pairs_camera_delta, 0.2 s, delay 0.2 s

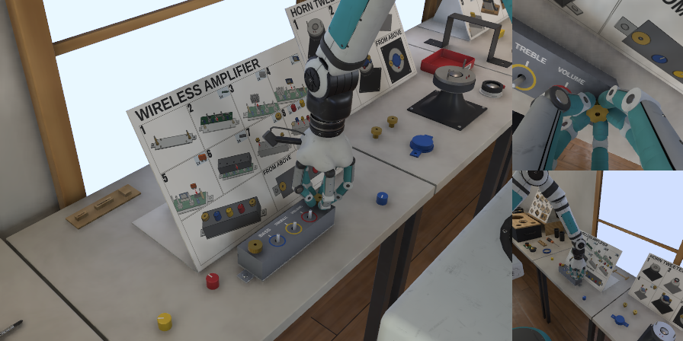R 120 50 1038, 0 81 58, 91 -24 34, 18, tips 0 -18 147, 16 -7 147, 12 12 146, -6 15 146, -16 -4 146. Base. Camera 1505, 0 -81 -58

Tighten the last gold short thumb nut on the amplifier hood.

position x=+0 y=-1 z=+0 rotation rx=-0.1 ry=+6.3 rz=+4.5 grip=-3 thumb thumb_x=+1 thumb_y=+27 thumb_z=-18 index index_x=-34 index_y=+15 index_z=-28 middle middle_x=-24 middle_y=-24 middle_z=-26 ring ring_x=+12 ring_y=-34 ring_z=-27 little little_x=+34 little_y=+4 little_z=-26 | base forward=+0 left=+0 turn_left=+0.0
